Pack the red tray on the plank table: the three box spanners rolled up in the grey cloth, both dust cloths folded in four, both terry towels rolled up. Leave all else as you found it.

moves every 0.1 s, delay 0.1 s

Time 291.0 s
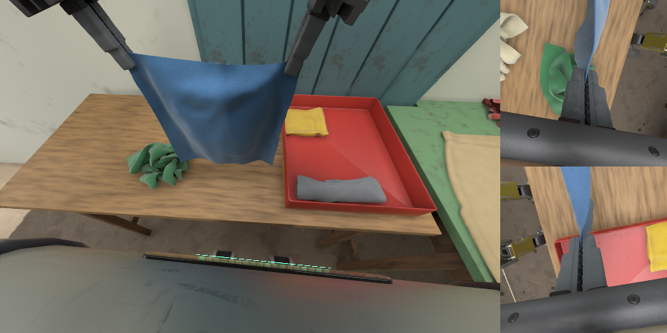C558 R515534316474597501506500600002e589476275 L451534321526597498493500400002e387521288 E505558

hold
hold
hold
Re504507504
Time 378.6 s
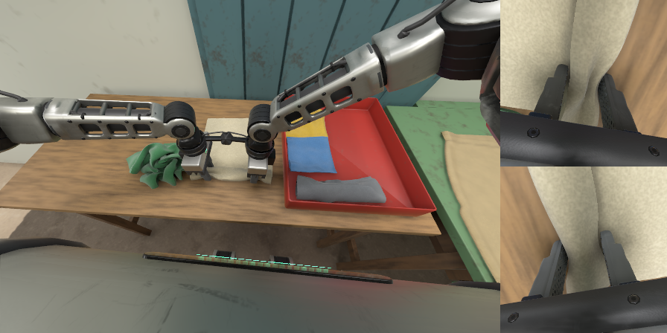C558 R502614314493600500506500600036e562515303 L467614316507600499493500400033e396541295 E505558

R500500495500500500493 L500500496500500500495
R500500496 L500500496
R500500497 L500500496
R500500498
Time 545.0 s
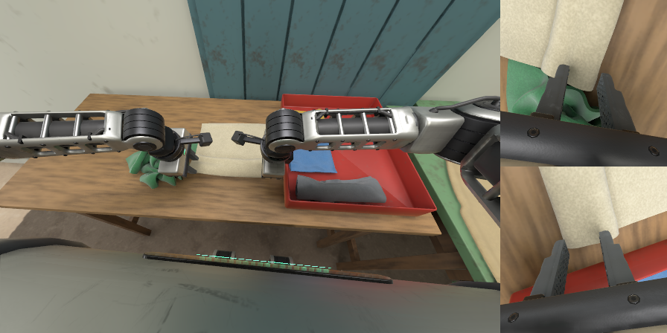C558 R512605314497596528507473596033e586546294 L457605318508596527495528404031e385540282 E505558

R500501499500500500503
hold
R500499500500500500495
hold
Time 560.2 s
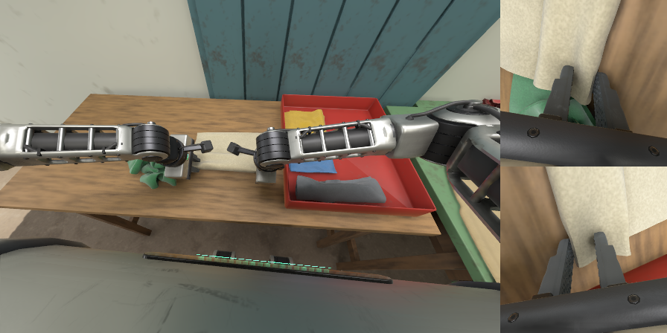C558 R509613318498593536507464593023e581548295 L457613322509593535495536407023e385542282 E505558

R500501497 L500501496
R500501497499500500495 L500501496499500500495
R500500497 L500501497
R500500497500500500495 L499501497499500500495
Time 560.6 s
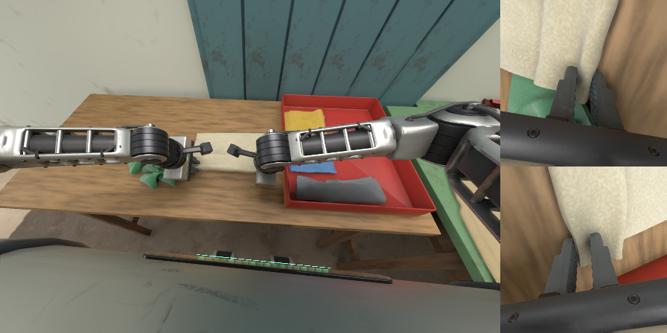C558 R509613317498593536507464593015e581548295 L456613321510593536495536407016e385542281 E505558

R500500497 L499501497
R500501497499500500497 L499501497499500500496
hold
L499502499500500500496
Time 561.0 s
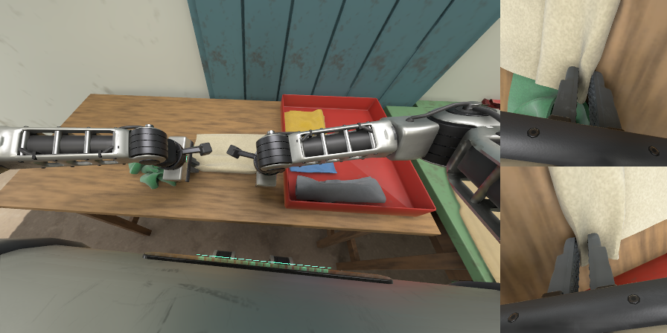C558 R509613316498593536507464593011e581548295 L456613320510593535495536407013e384542281 E505558

hold
hold
R500501500500499500497 L500502499499499501505
hold
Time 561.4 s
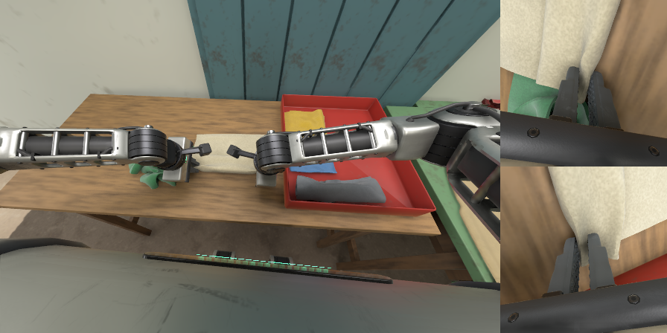C558 R509613316498593536507464593011e581549295 L456612320510593536495537407012e384542281 E505558

R500502500499500500497 L499502499499500500500
hold
hold
hold
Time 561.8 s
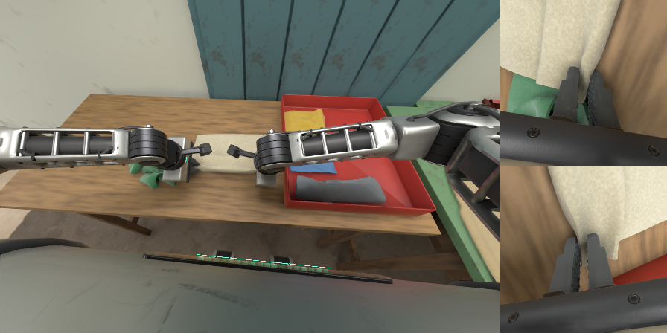C558 R509613316497593536507464593010e582548295 L456612320510593536495536407011e384542281 E505558

R499501487494500500497 L497501487493500500504
R498500474487499501500 L495500475486500500500
R497499469484499501497 L494500469483501501500
R498498471484500500500 L494500470483501501500
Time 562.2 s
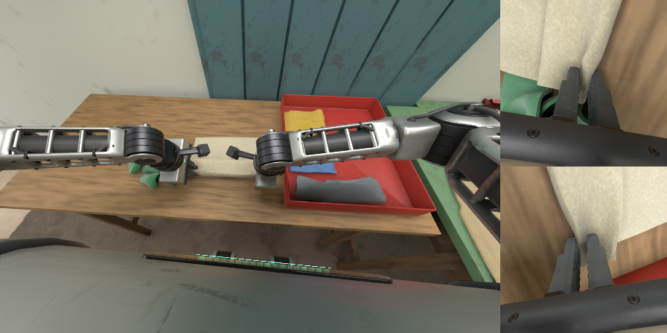C558 R509612311496596528507472596009e582549295 L455612315510596528495528404011e383541280 E505558

R499496482485500500500 L494496481484500501504
R499492494485500501497 L495491494484500502500
R501489505485500501500 L497488505484501502500
R502487512485499500500 L499486512485501502504e509491517
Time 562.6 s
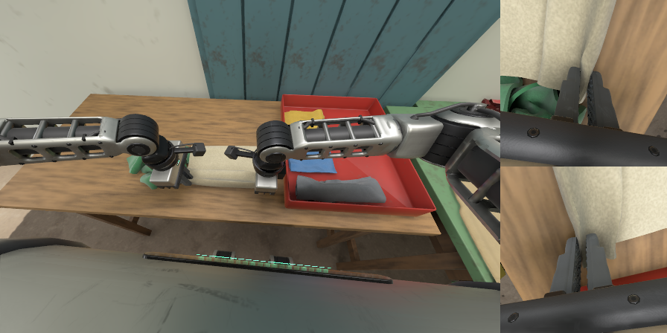C558 R508611303495599509507491599008e582549295 L454611307510599508494509401010e383539280 E505558

R502487516485499500500 L500487516485500502500
R502489519485500500500 L500489519486500502500
R503492521486500501500 L500491521486501501500
R503494523486500501500 L500493523486501501500
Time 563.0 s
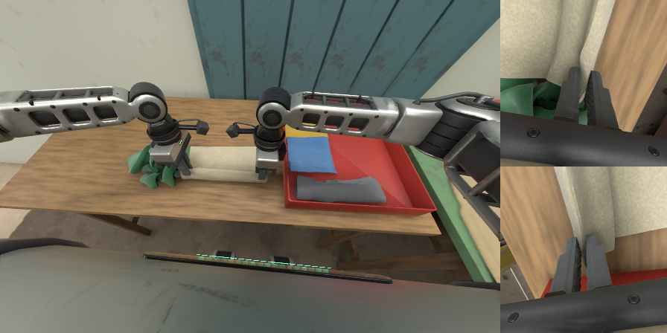C558 R508605309494599485506515599008e580546296 L454605313507598484493484401009e388536288 E505558

R503497524485500500500 L500496524485501501500
R503500524485499500500 L500500524485501501500
R502503522486499501500 L500503522486500501500
R503505520486500501500 L500505520486500502500
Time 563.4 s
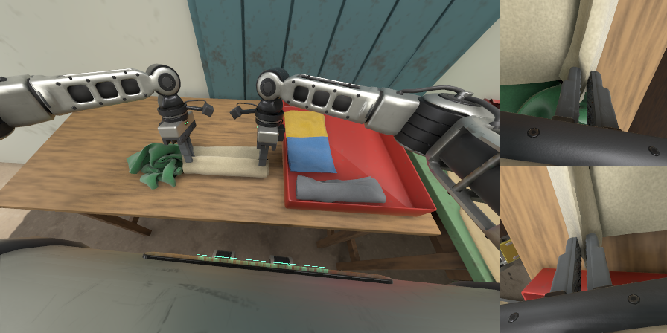C558 R508603318493594467505533594008e572546299 L454603321506594466492466406009e398538297 E505558

R503507517486500500500 L500507517486501502504
R502509514486499500500 L500509514486501501500
R502510509488499500500 L499510509488501501500
R502510506489500500500 L499510506489501501500
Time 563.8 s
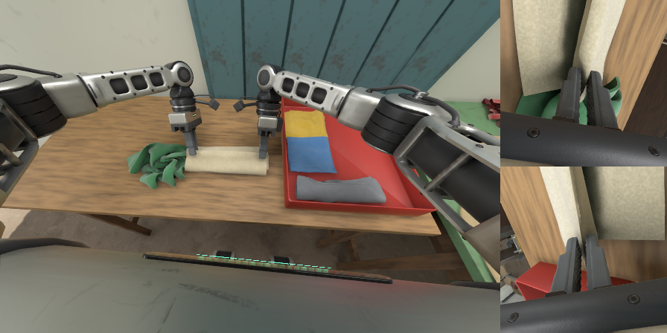C558 R509606326491584446504554584007e558548300 L455606330505583445492445417009e411542304 E505558

R502508504491500500500 L499508503491501501500
L499504502
hold
R502500500
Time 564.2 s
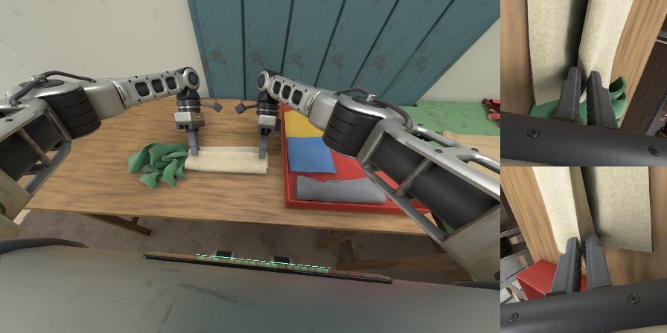C558 R509609328490577436503564577007e543548299 L455609331504576435492435424009e420545307 E505558

hold
hold
R502500500499500500515 L499500500500500500514
hold
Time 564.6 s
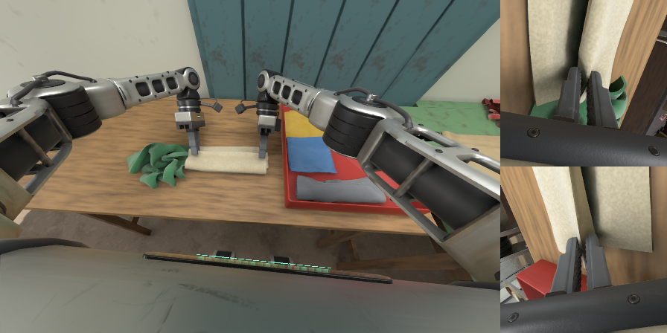C558 R509609328491577436503564577007e543548299 L455609331503576435492435424009e420545307 E505558

L499500500500500500497
hold
hold
hold
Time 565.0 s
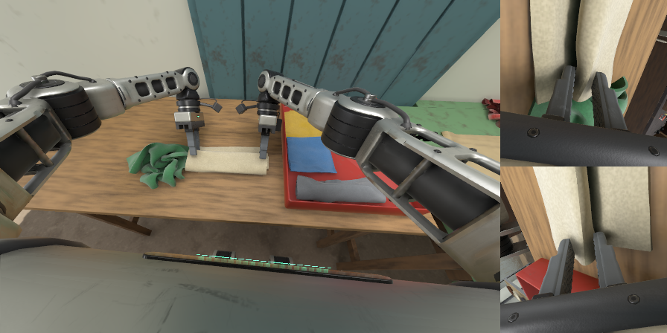C558 R509609328491576436503565576022e542548299 L455610331503576435492435424020e420545307 E505558

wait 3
L500500500500500500505
hold
L500500500500500500496
hold
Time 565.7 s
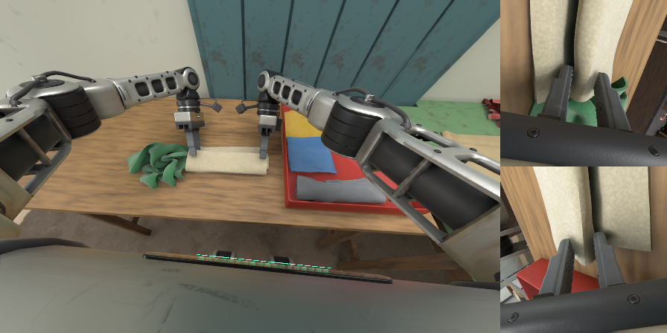C558 R509609328491576436503565576022e542548299 L455609331503576435492435424025e420545307 E505558

hold
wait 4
L500500500500500500505
hold
L500500500500500500495
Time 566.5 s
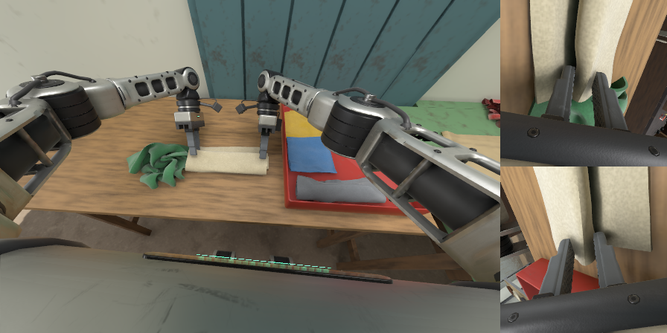C558 R509609328491576436503565576022e542548299 L455609331503576435492435424025e420545307 E505558

hold
hold
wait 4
L500500500500500500505
hold
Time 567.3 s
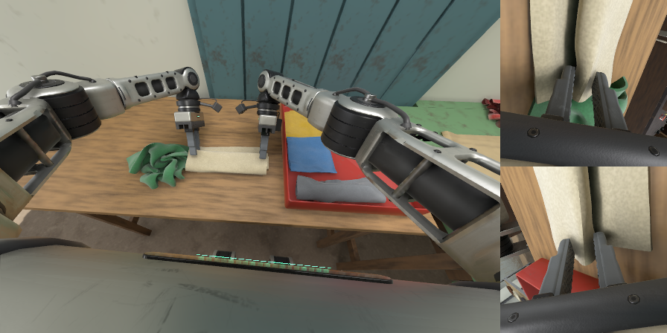C558 R509609328491576436503565576022e542548299 L455609331503576435492435424020e420545307 E505558

L500500500500500500496
hold
hold
hold
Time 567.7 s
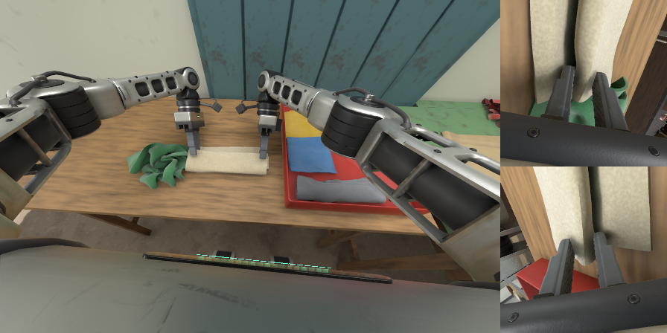C558 R509609328491576436503565576022e542548299 L455609331503576435492435424021e420545307 E505558

hold
hold
L500500500500500500504
hold
L500500500500500500497
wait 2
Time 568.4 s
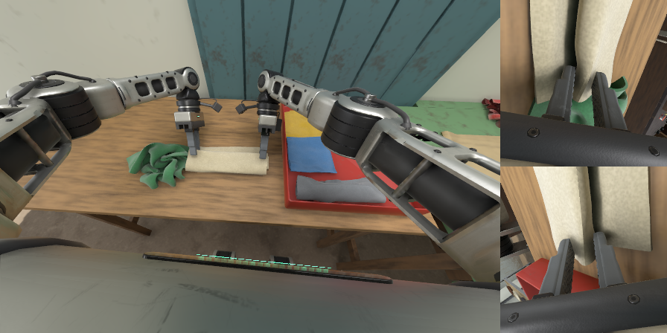C558 R509609328491576436503565576022e542548299 L455609331503576435492435424020e420545307 E505558

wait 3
L500500500500500500505
hold
L500500500500500500496
hold
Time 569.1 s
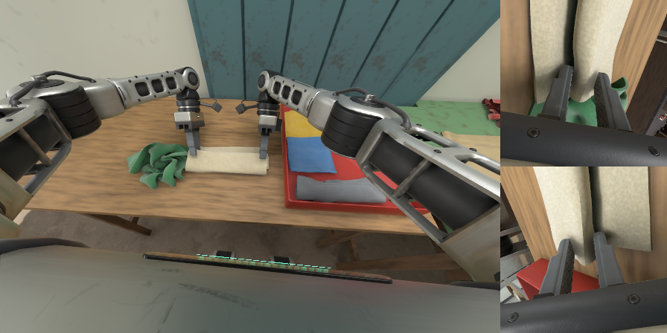C558 R509609328491576436503565576022e542548299 L455609331503576435492435424025e420545307 E505558

hold
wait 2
R500499501502500499500 L500499501501500500500
R500495504507500499500 L500495503506500501504
R500490506512500499505 L501490506512500501503
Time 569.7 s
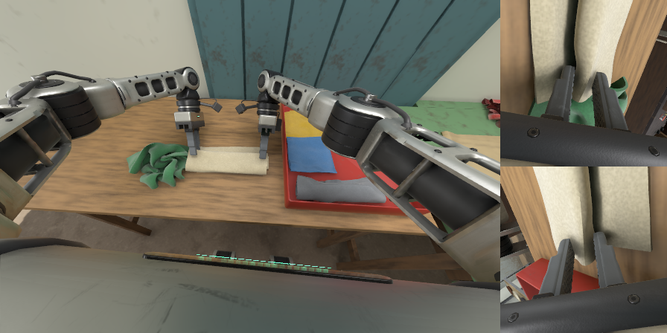C558 R509609328491577437504564577022e543548299 L455609332503576435492436424021e420545307 E505558

R501487507515500499500e540489505 L501487507516499500500e476482494
R500487506516500499500 L501487506517499499500
R500490502514500499500 L501489502514499499500
R499492499511501500500 L501492499511500499503
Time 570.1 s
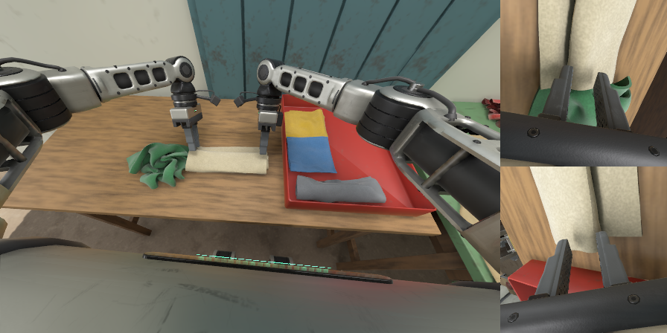C558 R510605331493588454505547588027e559544301 L455605334503588453493453412024e410539305 E505558

R500493498510501500500 L500494498510500499500
R500494497510500500504 L500494498510500499503
R500496495509500499500 L500495495510499499500
R499498493509500499500 L500497493509499500500
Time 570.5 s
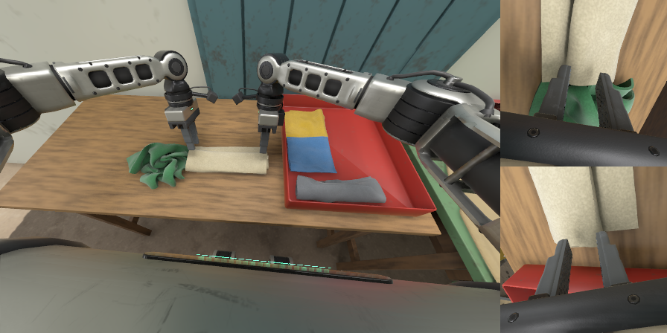C558 R509601330493595469505532595031e568542301 L455602333505594468493468406028e403536301 E505558

R499498492509500499500 L499498492509500500500
R499498492509500500500 L500498491509500499503
R500499491509500500500 L500499490509500499500
R500500490509500500505e512494498 L500500490509500499500
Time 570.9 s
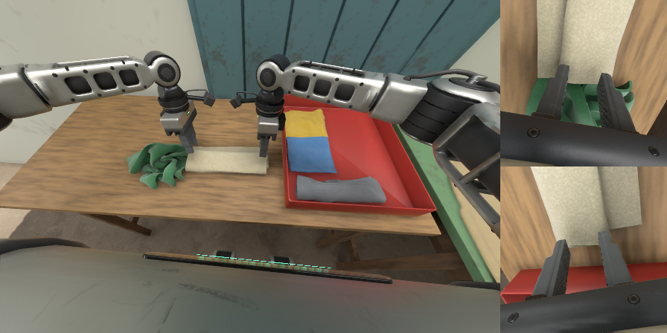C558 R509600327494598482506518598031e574541300 L455600330506598481493482402031e396535296 E505558

R499500490509500499500e510494498 L499500490509499500500
R499500491509501499500 L499500490509499500500
R499500490510501500497 L500501491510500499500
R500502491510500500500 L500503491510500499505
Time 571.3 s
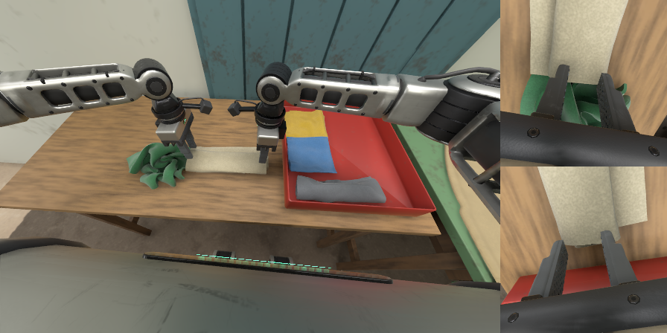C558 R509601323495600494506506600036e578539299 L455600326506600493494494400031e391534291 E505558

R499502491510500499500 L500503491510500499500
R499503491511500499500 L499503491511500499500
R500506490515500499500 L499506490515499499497
R500507490516501499500 L499507489516499499500
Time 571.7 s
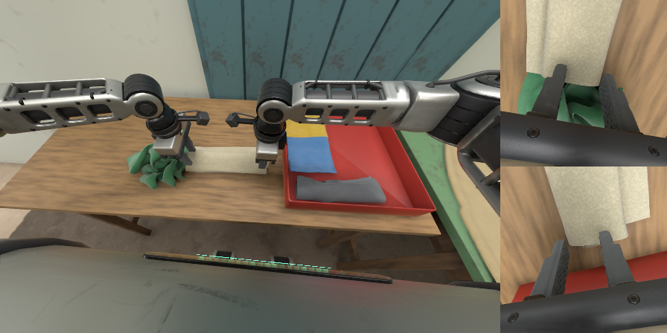C558 R508601318496599512507489599033e581539298 L455602322508599511494511401036e386534286 E505558

R499505493 L500505493510500499500
R499502498503500500500 L500501498503500500500
hold
hold
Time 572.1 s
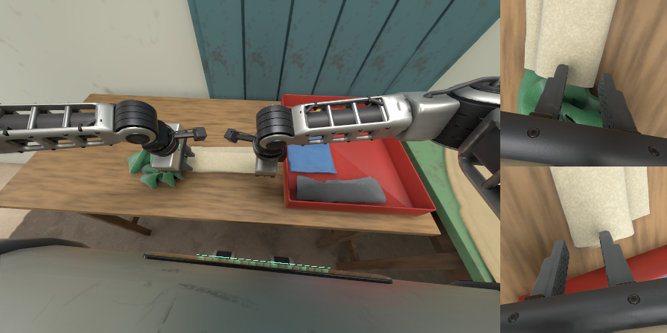C558 R508604316497596526507474596033e581541297 L455603319509596526495526404033e383536281 E505558

hold
hold
R499507508502500500505 L503508507502500500505
R498515514503499500500 L505517512504500500500
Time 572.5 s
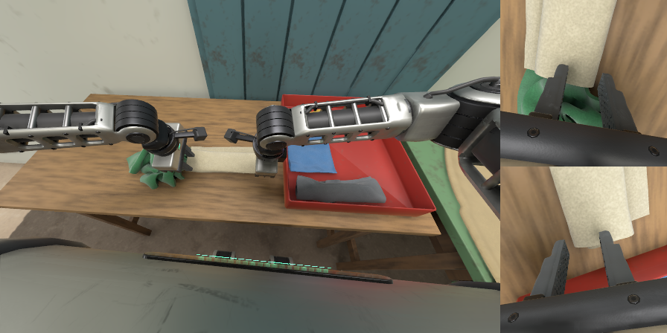C558 R508604316497596526507474596033e581541297 L455604320509596526495526404033e383536282 E505558

R498522511502499500500 L504522510
R500522504501500500495 L501521503501500500495
R500514499502500500500 L500514499501500500500e501503501
R500505498502500500500 L500506498502500500500
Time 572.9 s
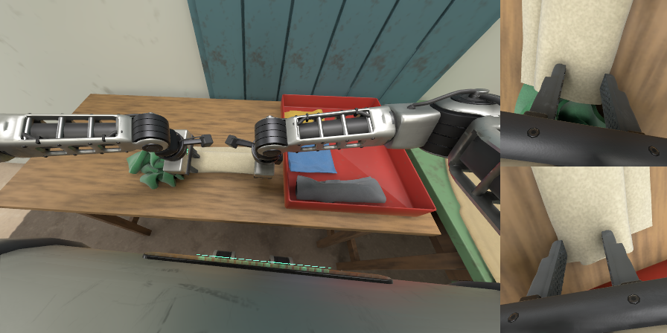C558 R508611320497596529507471596038e580545297 L456611323508595529495529404038e386540284 E505558

R500502497502500500495 L500502497502500499495
R500502497502500500500 L500502496502500499500
R500501497502500500495 L499502496502500500495
R500500496502500500500 L499502496502500500500
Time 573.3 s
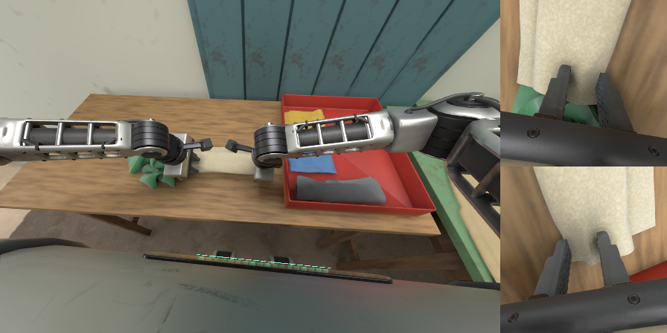C558 R508613319497595532507468594029e580546297 L456613322509594532495533406028e385540283 E505558

R500500497502500500495 L499502496502500500495
R500501498502501500500 L499501496502500500500
R500501498501500500495 L499501497501500500495
L499501497
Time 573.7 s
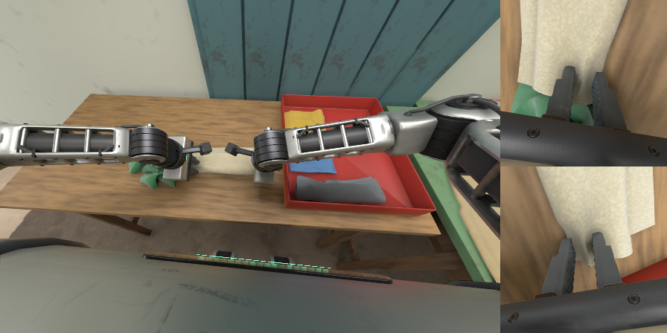C558 R508613318497593536507465593016e580546296 L456613321510593536495537407017e385540282 E505558

R500500499500500500495 L499502498499500501495
hold
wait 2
R500501500500500500497 L499502499499499500495
R500501500500500500505
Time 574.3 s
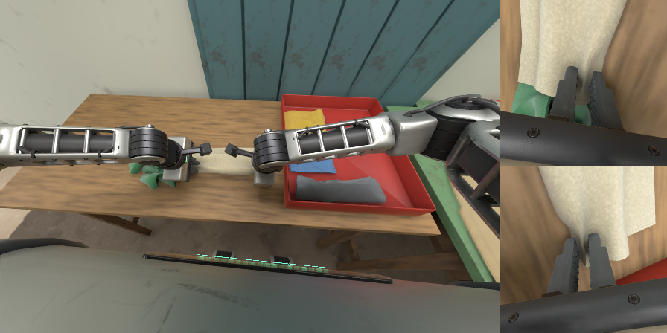C558 R508613317497593536507464593012e580546296 L456612320509593536494537407015e385540282 E505558

R500501500500500499505 L499502499499500500500
R500500500500500499505
R500500500500500500505 L499502499499500500496
L499503499499500500505
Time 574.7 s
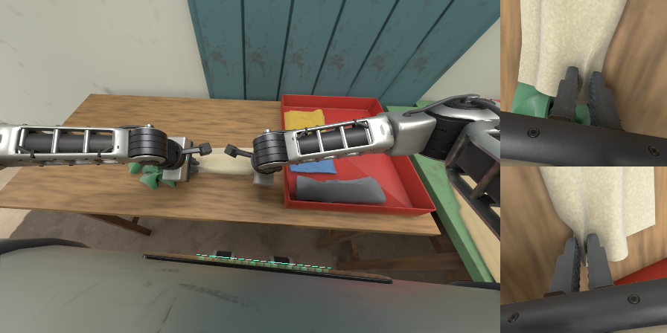C558 R508613317497593536507464593009e580546297 L456612320509593536495537407014e384540282 E505558

R500501501
L499503499499500501505
hold
hold
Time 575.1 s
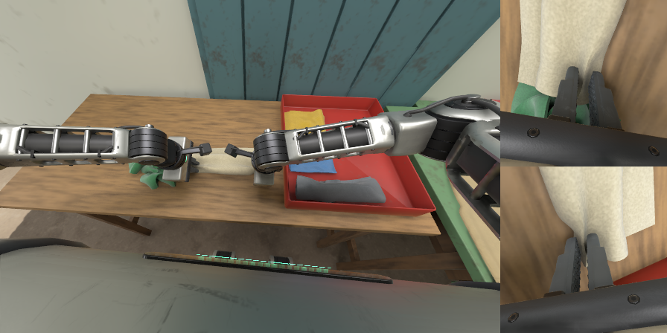C558 R508613317497593536507464593009e580546296 L456612320509593536494536407013e384540282 E505558

R502497491495500500504e502494501 L499498491495499499504
R504493483491500500500 L500495482491499499500
R505491480490500500500 L500493478489500500504
R505490481490500500500 L500491480489500500500
